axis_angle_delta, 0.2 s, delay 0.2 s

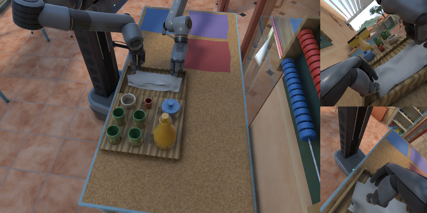R 327 -275 64, 7 -30 -95, -24 92 -30, 31, tips 16 23 124, 26 70 125, 6 71 125, -13 40 67. L 503 -213 52, 6 -24 -97, -26 93 -25, 7, tips 18 -35 123, 24 -58 125, 6 -59 124, -13 -40 67. Base. Camera 737 -951 836, -22 54 -81, 92 39 0

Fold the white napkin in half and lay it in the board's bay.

right position: 0.0 0.3 -1.0; rotation: -0.45 -0.87 -0.21 0.2; gripper: 3.1; thumb: 0.0 0.0 0.0; index: 0.0 0.0 0.1; middle: 0.0 0.0 0.0; ring: 0.0 0.0 0.0
left position: 0.2 0.2 -0.7; rotation: -0.88 -0.47 -0.04 0.3; gripper: 0.7; thumb: 0.0 0.0 0.0; index: 0.0 0.0 0.0; middle: 0.0 0.0 0.0; ring: 0.0 0.0 0.0
base: 0.0 0.0 0.0
